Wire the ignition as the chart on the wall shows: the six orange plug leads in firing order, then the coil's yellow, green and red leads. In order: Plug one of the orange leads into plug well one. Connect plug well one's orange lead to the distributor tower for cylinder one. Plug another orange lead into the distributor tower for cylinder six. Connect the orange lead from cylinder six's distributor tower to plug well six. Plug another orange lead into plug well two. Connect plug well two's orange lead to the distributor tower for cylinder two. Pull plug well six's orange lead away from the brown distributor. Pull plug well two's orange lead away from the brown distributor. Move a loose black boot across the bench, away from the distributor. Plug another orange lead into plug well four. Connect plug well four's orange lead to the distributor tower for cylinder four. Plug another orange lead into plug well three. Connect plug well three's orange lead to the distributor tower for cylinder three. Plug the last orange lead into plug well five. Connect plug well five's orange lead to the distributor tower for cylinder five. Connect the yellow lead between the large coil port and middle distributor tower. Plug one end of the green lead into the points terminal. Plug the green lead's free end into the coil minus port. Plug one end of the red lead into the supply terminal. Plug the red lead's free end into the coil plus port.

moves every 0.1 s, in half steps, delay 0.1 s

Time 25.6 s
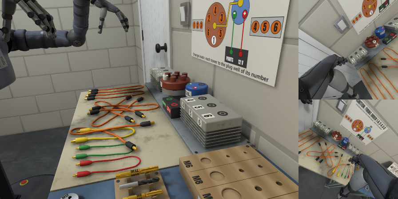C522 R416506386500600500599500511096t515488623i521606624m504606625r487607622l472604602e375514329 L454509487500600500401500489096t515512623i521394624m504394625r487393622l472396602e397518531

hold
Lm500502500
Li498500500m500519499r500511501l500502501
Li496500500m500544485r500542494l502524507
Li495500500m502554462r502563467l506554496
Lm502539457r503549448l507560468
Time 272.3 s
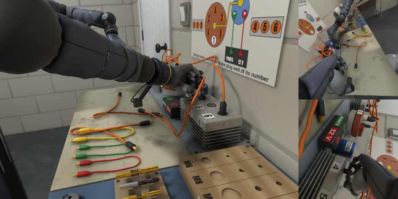C522 R533555389587546480523500597007t516532607i518563609m507545562r490543556l478542551e457501307 L449546485485598491447500585015t517474607i517432608m507457574r490460566l478461560e376485546

R461462508t501497499m500499507r500498506l500500503
R452454512t501498500m500498507r500499504l500499504
R443446517i500501500m500500506l501497504
R442444514i500499500m500500505r500498503l501498504e500474490
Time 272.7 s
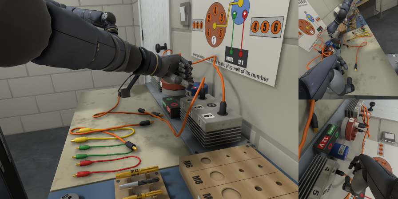C522 R523545392587546480522500597012t517528606i517567608m507543570r490541560l478540555e456498303 L449546485485598491447500585015t517474607i517432608m507457574r490460566l478461560e376485546

R461464508t501500500r500498504l501499504
hold
Rr500500502
Rm500501501
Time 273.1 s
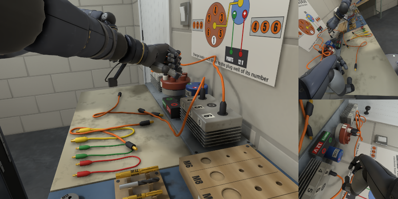C522 R518541393587546480522500597012t517528606i517566608m507543573r490539564l479539559e456495303 L449546485485598491447500585015t517474607i517432608m507457574r490460566l478461560e376485546

Rr500501501
Rr500501501
R490498508502506509500
R475496519509516526500
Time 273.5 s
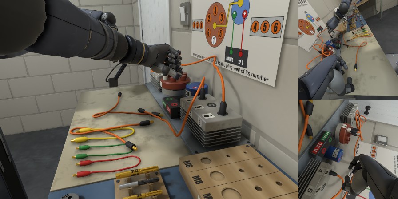C522 R517541393585548479524500597012t518528606i517566608m507544574r490540566l479539559e457495304 L449546485485598491447500585015t517474607i517432608m507457574r490460566l478461560e376485546

R465494529512524539500
R460494532513528544500
R460494532515526544500
R461494529519526543500
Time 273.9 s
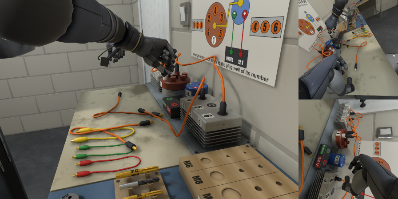C522 R508541400561574471542500591012t518528606i517566608m507544574r490540566l479539559e463494311 L449546485485598491447500585015t517474607i517432608m507457574r490460566l478461560e376485546

R464496527522528540500
R464500527523528538500e513504523
R462508525525526538500e507506516
R462516527529524537500
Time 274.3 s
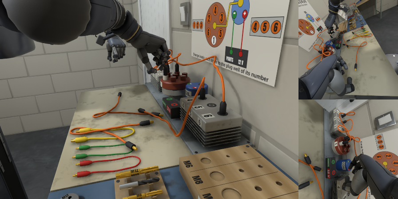C522 R500541405535590475557500582012t518528606i517566608m507544574r490540566l479539559e465495315 L449546485485598491447500585015t517474607i517432608m507457574r490460566l478461560e376485546

R462532525529524537500
R462546525531524535500
R462558523534522534500
R463566521534522532500
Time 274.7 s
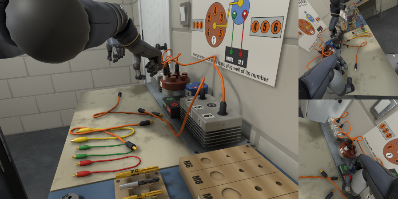C522 R491549411506600494571500570012t518528606i517566608m507544574r490540566l479539559e463501316 L449546485485598491447500585015t517474607i517432608m507457574r490460566l478461560e376485546

R468570518531522529500
R475572513529520527500
R482574506526516524500e468538485
R492576500520514521500e473532490
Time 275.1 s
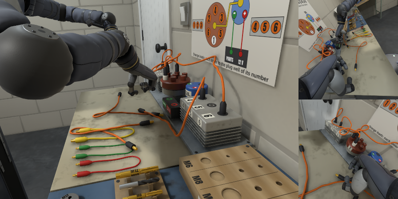C522 R483567416483597519582503558012t518528606i517566608m507544574r490540566l479539559e455514313 L449546485485598491447500585015t517474607i517432608m507457574r490460566l478461560e376485546

R498560498513512515500e480524496
R498530498
hold
hold
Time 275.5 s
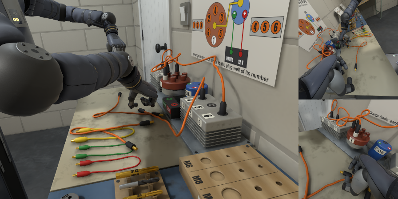C522 R483575416478594526584505553012t518528606i517566608m507544574r490540566l479539559e452517312 L449546485485598491447500585015t517474607i517432608m507457574r490460566l478461560e376485546

hold
R505504503
R511512506498498500500
R507518504
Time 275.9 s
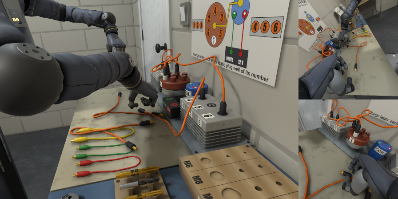C522 R483575416478594526584505554012t518528606i517566608m507544574r490540566l479539559e452517312 L449546485485598491447500585015t517474607i517432608m507457574r490460566l478461560e376485546

R504520501
R503522497
R501522496
R500516498
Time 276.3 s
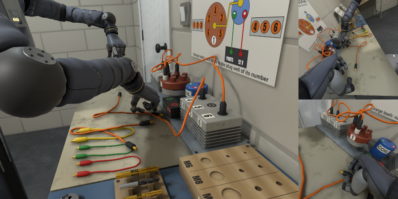C522 R484580416478594525584506554012t518528606i517566608m507544574r490540566l479539559e452519314 L449546485485598491447500585015t517474607i517432608m507457574r490460566l478461560e376485546

R500506500
hold
hold
hold
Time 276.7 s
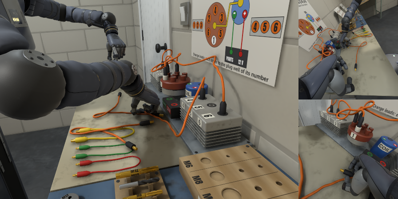C522 R484581416478594525584506554012t518528606i517566608m507544574r490540566l479539559e452519314 L449546485485598491447500585015t517474607i517432608m507457574r490460566l478461560e376485546

Rt500504500i501496500
Rt500505500i501495500
Ri501495500
Ri500495500
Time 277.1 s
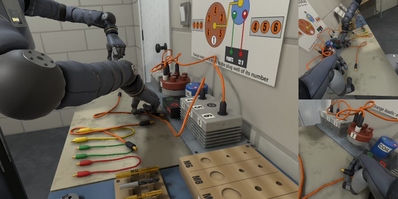C522 R484581416478594525584506554006t518532606i518562608m507544574r490540566l479539559e452519314 L449546485485598491447500585015t517474607i517432608m507457574r490460566l478461560e376485546

Ri500495500
Rt500502498i500496498
Rt502513494i503487493m500500497r500501498l500501498
Rt503521488i505480487r500500497l501500497
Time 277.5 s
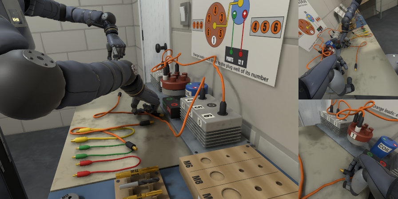C522 R484581416478594525584506554004t517532606i518559608m507544574r490540566l479539559e452519314 L449546485485598491447500585015t517474607i517432608m507457574r490460566l478461560e376485546

Rt503523487i504479486m500500497r500500497l501500497
Rt503523486i503479485m500500497r500500497l501501498
Rt504524485i505478484m500500497r500500497l500500498
Rm500500497r500500497l500500498
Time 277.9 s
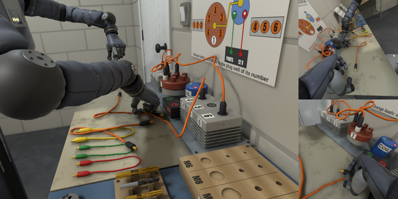C522 R484581416478594525584506554003t517533606i518558608m507544570r490540562l479540556e452519314 L449546485485598491447500585015t517474607i517432608m507457574r490460566l478461560e376485546

Rm500500497r500500497l500500498
hold
R500496500m500500497r500501498l500501498
R500490500
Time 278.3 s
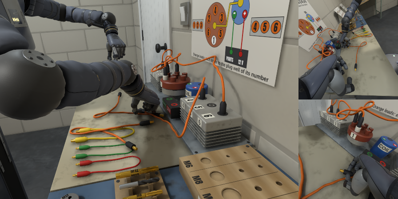C522 R484581416478594525584506554002t517534607i518558608m507544566r490540558l479540553e452519314 L449546485485598491447500585015t517474607i517432608m507457574r490460566l478461560e376485546

R502478500m500500497r500501498l500501498
R502472500
R500480500
Rm500501499r499502499l500501500
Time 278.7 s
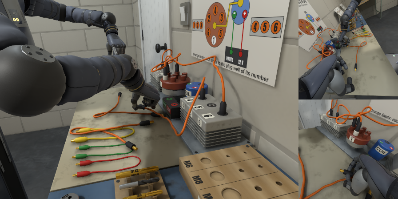C522 R484576416478594525584505554002t517534607i518558608m507544563r490541556l478541551e453517313 L449546485485598491447500585015t517474607i517432608m507457574r490460566l478461560e376485546

hold
hold
R500494500
R500488500
R500478498497498497500
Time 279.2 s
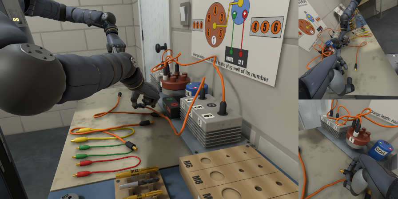C522 R484575416478594525584506554003t517534607i518558608m507545562r490543556l478542551e453517313 L449546485485598491447500585015t517474607i517432608m507457574r490460566l478461560e376485546

R500466500493496494500
R504452501488490489500
R505440503481484484500
R507428504476480477500e537456518
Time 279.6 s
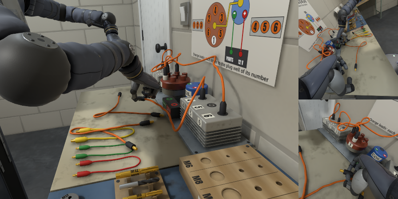C522 R486565416484598515580504559003t517534607i518558608m507545562r490543556l478542551e457512314 L449546485485598491447500585015t517474607i517432608m507457574r490460566l478461560e376485546

R509422504473478472500e540452525
R514420509472476469500e542450533
R519424516472476469500
R532428523470476467500
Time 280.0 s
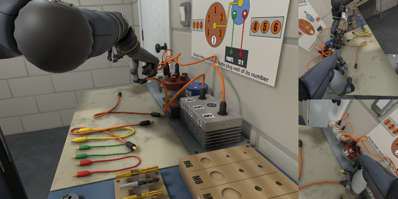C522 R490548417506600494570500572003t517534607i518558608m507545562r490543556l478542551e465502321 L449546485485598491447500585015t517474607i517432608m507457574r490460566l478461560e376485546

R541434529471476465500
R546438534473476464500
R552442536473476464500
R555448538473476462500
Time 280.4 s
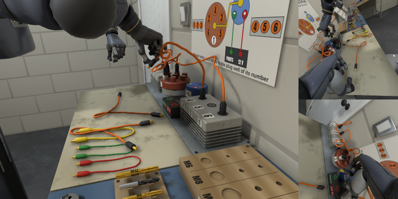C522 R501535423535591477555500583003t517534607i518558608m507545562r490543556l478542551e473492333 L449546485485598491447500585015t517474607i517432608m507457574r490460566l478461560e376485546

R557456541476478460500e519458553
R562470546478482459500
R567484549481484457500
R565498551482488459500
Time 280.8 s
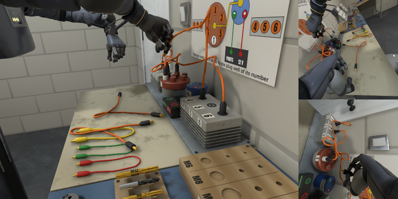C522 R515527433564571469543500590003t517534607i518558608m507545562r490543556l478542551e476486345 L449546485485598491447500585015t517474607i517432608m507457574r490460566l478461560e376485546

R563510550484492462500
R552524546487494466500
R537538537489496473500e496520548
R522552523493498484500e494526538
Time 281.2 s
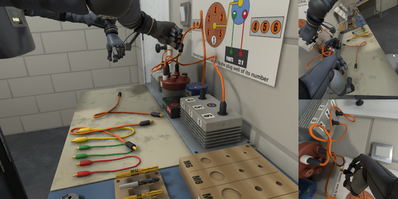C522 R527529441579551466539501592003t517534607i518558608m507545562r490543556l478542551e476488355 L449546485485598491447500585015t517474607i517432608m507457574r490460566l478461560e376485546

R512558513498500491500e493530525
R503560505
R498552500
R496534499500498500500
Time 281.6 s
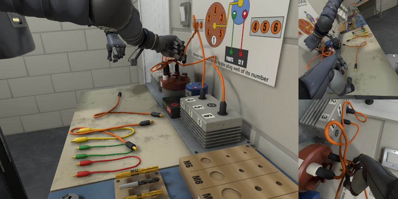C522 R530542444582546465540500592003t518534607i518558608m507545562r490543556l478542551e474495361 L449546485485598491447500585015t517474607i517432608m507457574r490460566l478461560e376485546

R496516501
hold
hold
hold
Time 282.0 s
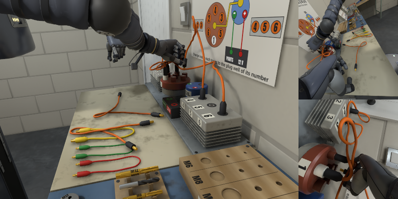C522 R530543443582546465539500592003t518534607i518558608m507545562r490543556l478542551e474496361 L449546485485598491447500585015t517474607i517432608m507457574r490460566l478461560e376485546

hold
hold
hold
hold
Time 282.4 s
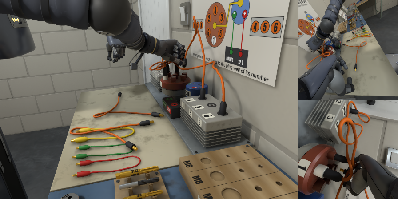C522 R530543443582546465539500592003t518534607i518558608m507545562r490543556l478542551e474496361 L449546485485598491447500585015t517474607i517432608m507457574r490460566l478461560e376485546

hold
hold
hold
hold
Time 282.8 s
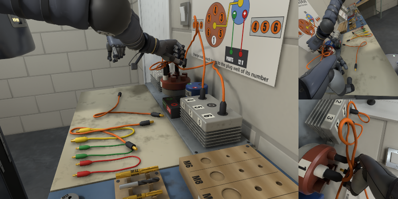C522 R530543444582546465539500592003t518534607i518558608m507545562r490543556l478542551e474496361 L449546485485598491447500585015t517474607i517432608m507457574r490460566l478461560e376485546

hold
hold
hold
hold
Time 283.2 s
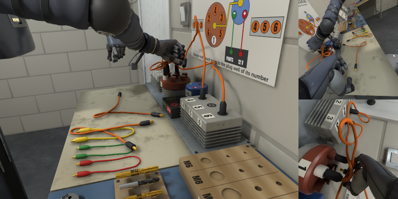C522 R530543444582546465539500592003t518534607i518558608m507545562r490543556l478542551e474496361 L449546485485598491447500585015t517474607i517432608m507457574r490460566l478461560e376485546

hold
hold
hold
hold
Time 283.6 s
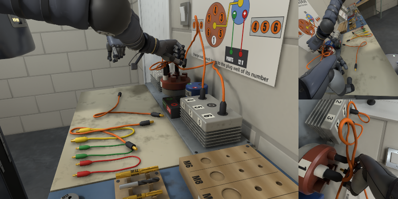C522 R530543444582546465539500592003t518534607i518558608m507545562r490543556l478542551e474496361 L449546485485598491447500585015t517474607i517432608m507457574r490460566l478461560e376485546

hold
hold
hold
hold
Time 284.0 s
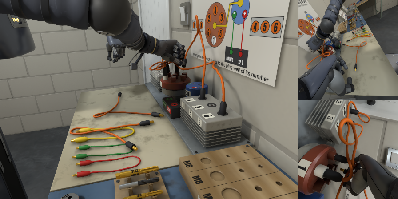C522 R530543444582546465539500592003t518534607i518558608m507545562r490543556l478542551e474496361 L449546485485598491447500585015t517474607i517432608m507457574r490460566l478461560e376485546

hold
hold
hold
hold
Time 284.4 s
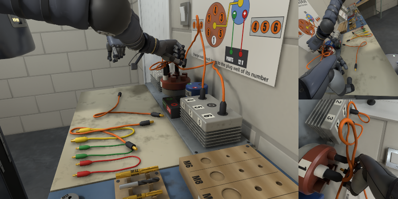C522 R530543444582546465539500592003t518534607i518558608m507545562r490543556l478542551e474496361 L449546485485598491447500585015t517474607i517432608m507457574r490460566l478461560e376485546

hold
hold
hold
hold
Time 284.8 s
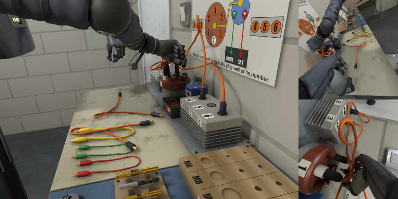C522 R530543444582546465539500592002t519534607i518558608m507545562r490543556l478542551e474496361 L449546485485598491447500585015t517474607i517432608m507457574r490460566l478461560e376485546

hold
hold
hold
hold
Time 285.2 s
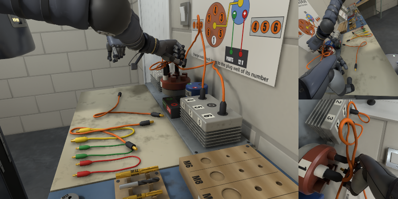C522 R530543444582546465539500592002t519534606i518558608m507545562r490543556l478542551e474496361 L449546485485598491447500585015t517474607i517432608m507457574r490460566l478461560e376485546

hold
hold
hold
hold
